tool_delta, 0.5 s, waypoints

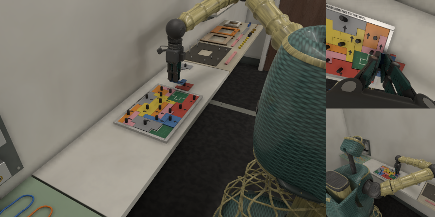R 56 570 1098, 0 100 1, 49 -1 87, 12. Camera 657, 0 57 82, 100 -1 0

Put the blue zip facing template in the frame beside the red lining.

R467422514501499499495
